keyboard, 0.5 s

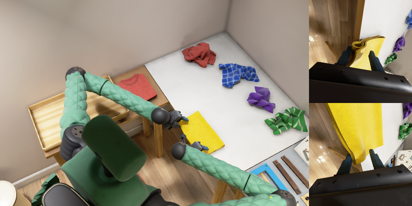R 200 1591 790, 61 72 32, 64 -69 34, 50. L 104 1592 975, 62 75 25, 69 -67 28, 50. Base. Camera 1620, -3 82 57, 100 4 0

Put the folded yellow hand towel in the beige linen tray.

R> d1 r11 w1 x8 L> d1 r8 w1 x10
